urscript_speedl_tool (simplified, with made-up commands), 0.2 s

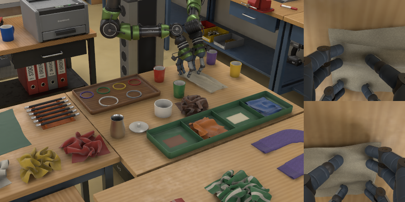R 196 979 1984, 7 100 5, -61 0 80, 32, tips 0 -25 145, 12 24 147, -12 24 147. L 256 979 2026, -6 100 -4, 53 0 -85, 32, tips 0 25 146, 12 -24 147, -12 -25 147. Base. Camera 1003, 1 50 86, 100 -1 0

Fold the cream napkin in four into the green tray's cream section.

right: speedl(in_tool([-0.001, 0.006, 0.001, 0.00, 0.00, 0.00]), a=5)
right: rq_move(190)
right: set_thumb([0.000, 0.000, 0.000])
right: set_index([0.000, 0.000, 0.000])
right: set_middle([0.000, 0.000, 0.000])
left: speedl(in_tool([-0.002, -0.001, 0.007, 0.00, 0.00, 0.00]), a=5)
left: rq_move(191)
left: set_thumb([0.000, 0.000, 0.000])
left: set_index([0.000, 0.000, 0.000])
left: set_middle([0.000, 0.000, 0.000])
set_base([0.000, 0.000, 0.00])
